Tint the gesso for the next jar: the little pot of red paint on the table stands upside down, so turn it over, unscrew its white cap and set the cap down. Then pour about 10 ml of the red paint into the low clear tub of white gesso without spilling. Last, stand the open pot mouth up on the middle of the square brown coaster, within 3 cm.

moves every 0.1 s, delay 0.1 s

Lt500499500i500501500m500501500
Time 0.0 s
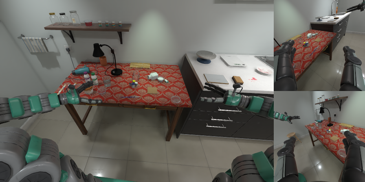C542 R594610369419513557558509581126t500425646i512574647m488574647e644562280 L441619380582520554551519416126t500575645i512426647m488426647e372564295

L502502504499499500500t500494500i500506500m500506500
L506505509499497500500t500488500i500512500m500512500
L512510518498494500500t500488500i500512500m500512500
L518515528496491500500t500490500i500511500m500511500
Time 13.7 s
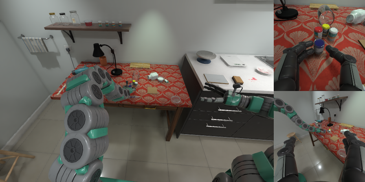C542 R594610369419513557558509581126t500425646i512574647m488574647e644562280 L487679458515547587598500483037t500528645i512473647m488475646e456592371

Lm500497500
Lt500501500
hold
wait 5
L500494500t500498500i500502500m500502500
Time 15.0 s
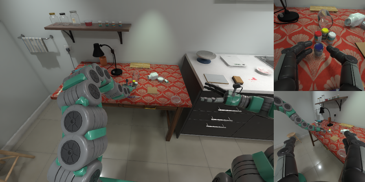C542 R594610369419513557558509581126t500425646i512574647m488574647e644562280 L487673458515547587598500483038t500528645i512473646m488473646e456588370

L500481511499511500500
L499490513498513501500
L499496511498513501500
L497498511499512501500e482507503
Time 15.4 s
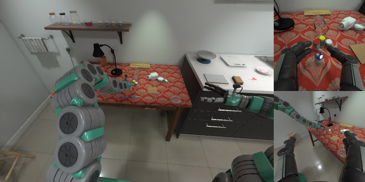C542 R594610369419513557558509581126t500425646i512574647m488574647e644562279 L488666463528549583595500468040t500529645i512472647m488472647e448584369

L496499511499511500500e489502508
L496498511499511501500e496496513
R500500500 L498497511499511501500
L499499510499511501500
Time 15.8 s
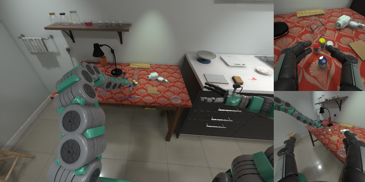C542 R594610369419513557558509581126t500425646i512574647m488574647e644562279 L486665468540550577588501453040t500529645i512472647m488472647e443585372

L500502510498512500500
L500500511498513500500
L499499509499511500500
R500500500 L500500505499508500500
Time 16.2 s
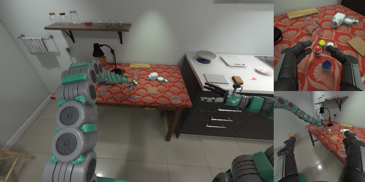C542 R594610369419513557558509581126t500425646i512574647m488574647e644562279 L486665472552553567579501439040t500529645i512472647m488472647e445582381

L500501503
L500500502500502499500
hold
L500499500
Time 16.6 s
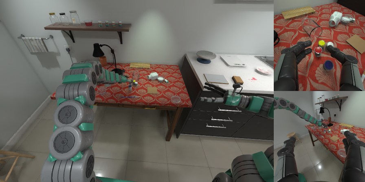C542 R594610369419513557558509581126t500425646i512574647m488574647e644562280 L486666473555553564576500435040t500529645i512472647m488472647e444584383

hold
hold
L501499500
hold
hold
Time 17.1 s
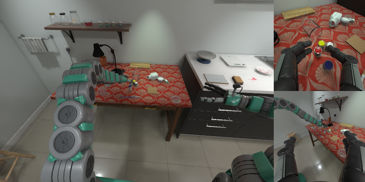C542 R594610369419513557558509581126t500425646i512574647m488574647e644562280 L486665473556553564576500435040t500529645i512472647m488472647e444584383

hold
L501505502
L503510505
L505517506
L505521506
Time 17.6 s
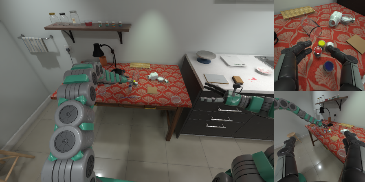C542 R594610369419513557558509581126t500425646i512574647m488574647e644562279 L487667474556553564576500434040t500529645i512472647m488472647e444586384

L503521504
L501517502
L501513500
L501511500
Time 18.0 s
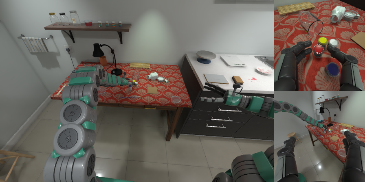C542 R594610369419513557558509581126t500425646i512574647m488574647e644562279 L488676476556553564576499435040t500529645i512472647m488472647e445594387

hold
L500502500
hold
hold
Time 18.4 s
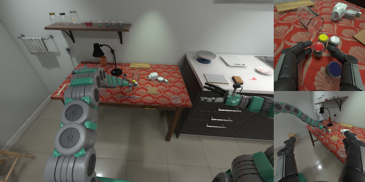C542 R594610369419513557558509581126t500425646i512574647m488574647e644562279 L489678476556553564576500435040t500529645i512472647m488472647e445595388

hold
hold
hold
L499500500
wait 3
Lt500495500i500505500m500505500
hold
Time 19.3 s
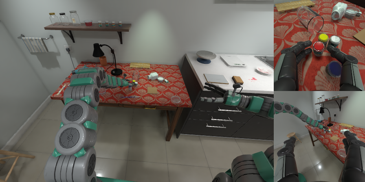C542 R594610369419513557558509581126t500425646i512574647m488574647e644562280 L488678476556553564576500435039t500528645i512473647m488473647e445595388

Li500505500m500505500
Lt500496500i500505500m500505500
Lt500496500i500505500m500505500
Lt500496500i500505500m500505500
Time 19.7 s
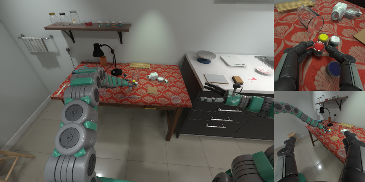C542 R594610369419513557558509581126t500425646i512574647m488574647e644562280 L488678476556553564576500435028t500523645i512478647m488478647e445595388

Lt500496500i500505500m500505500
Lt500496499i500504499m500503499
Lt500484494i500512496m500511496
Lt500474488i500520492m500519492
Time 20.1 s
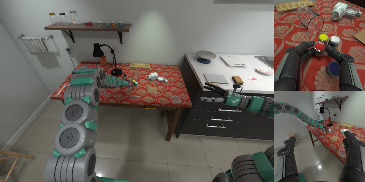C542 R594610369419513557558509581126t500425646i512574647m488574647e644562280 L488678476556553564576500435023t500522646i512481647m488481647e445595388

Lt500472485i500522490m500522490
Lt500472486i500523490m500523490
hold
Li500522491
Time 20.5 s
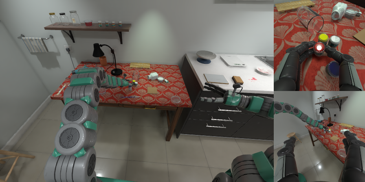C542 R594610369419513557558509581126t500425646i512574647m488574647e644562280 L488678476556553564576500435019t500519644i512483646m488482646e445595388

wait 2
Rt500505500i500495500m500495500 L500493500
Rt500511500i500489500m500489500 L500484500
Rt500511500i500489500m500489500 L501473498502501501500
Rt500510499i500489499m500489499 L502467495503504503500
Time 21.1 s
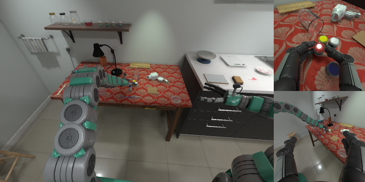C542 R594610369419513557558509581121t500430646i512568647m488568647e644562280 L488675476556553564576500435019t500519644i512483646m488482646e445592387

Rt500507500i500489500m500489500 L504469489506508506500
Rt500506500i500489500m500489500 L505475484509511508500
Rt500506500i500488500m500488500 L507479482511512509500e493482487
Rt500506500i500489500m500489500 L507483482512513510500e492486488
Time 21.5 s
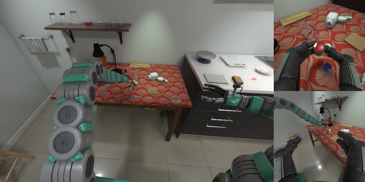C542 R594610369419513557558509581094t500442646i512553647m488553647e644562280 L490661470558551563567514427019t500519644i512483646m488482646e444580381

Rt500507500i500489500m500489500 L508486481512513510500
R500500500t500508500i500488500m500488500 L507485481512513510500
Rt500509500i500488500m500488500 L507484482512513510500
Rt500509500i500490500m500490500 L506485482512513510500
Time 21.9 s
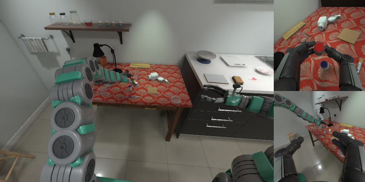C542 R594610369419513557558509581075t500449646i512541647m488541647e644562280 L493655463562549562552534422019t500519644i512483646m488482646e442576377

Rt500509500i500495500m500495500 L506486482512513509500
Rt500509500i500497500m500497500 L506486482512513509500
Rt500511500 L506486482513513509500
Rt500506499i500493499m500493499 L506486481513512509500
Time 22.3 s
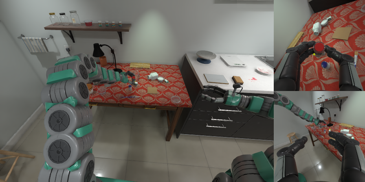C542 R594610369419513557558509581055t500460646i512532647m488532647e644562280 L496649455566546559532554422019t500519644i512483646m488482646e440570372

Rt500501500i500499500m500499500 L506487481513512509500
R500500500499500500500t500504499i500498499m500498499 L507487481513513509500
R499499501496500501500t500502500i500502500m500502500 L507487482514513509500
R497498502492500502500i500502500m500502500 L507487482514512508500
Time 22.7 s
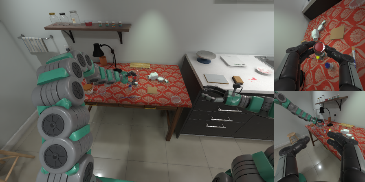C542 R594610369419513556558509581046t500466645i512529646m488529646e644562280 L499643447570544556511571430019t500519644i512483646m488482646e438565367

R495496504487500502500 L507487482514512508500
R494494505483500503500 L506488481514512508500e492493489
R493495505481499503500 L506490481514512508500
R493495505481499503500 L507490481514512508500
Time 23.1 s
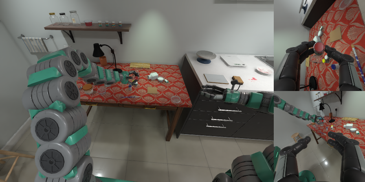C542 R592609370418520553557525578046t500468645i512531646m488531646e640555284 L502638439574541553491584447019t500519644i512483646m488482646e436562362

R494494506481500503500 L507489482515511508500
R493494506481500504500 L506489482515511507500
R493495505481499504500 L506490482515511507500
R493495505481499504500 L507492481514511507500
